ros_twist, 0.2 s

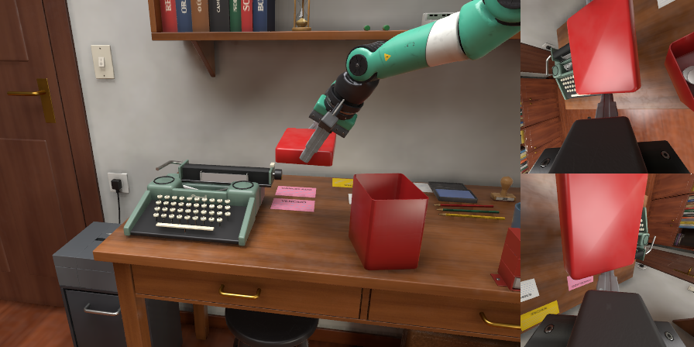R 473 -165 246, 62 10 -78, 76 15 63, 0. L 431 8 240, 51 -25 -83, -86 -16 -48, 0. Base. Camera 205 765 497, 38 -85 -36, -92 -40 -1

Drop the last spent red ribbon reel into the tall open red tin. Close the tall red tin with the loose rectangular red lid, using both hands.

right_twist: {linear: {x: 0.001, y: 0.002, z: 0.006}, angular: {x: 0.00, y: 0.00, z: 0.00}}
right_gripper: {position: 0.000}
left_twist: {linear: {x: -0.002, y: 0.000, z: 0.006}, angular: {x: 0.00, y: 0.00, z: 0.00}}
left_gripper: {position: 0.000}
cmd_vel: {linear: {x: 0.000, y: 0.000}, angular: {z: 0.00}}
